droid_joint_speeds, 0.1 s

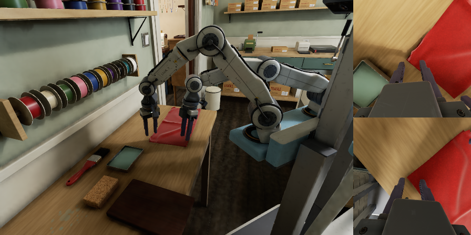R joints -70 61 44 5 65 -26, 484 418 56, -1 19 -98, 100 7 0, 32. L joints 53 33 98 10 43 -56, 592 546 56, 16 1 -99, 6 -100 0, 32. Torso joints 687. Camera -152 741 537, 80 -36 -48, -43 -90 -4

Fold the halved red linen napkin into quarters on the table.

[-0.01, 0.15, 0.01, 0.00, -0.16, 0.00, 0.60, 0.05, 0.21, 0.01, 0.15, -0.14, -0.18, 0.59, -0.001]
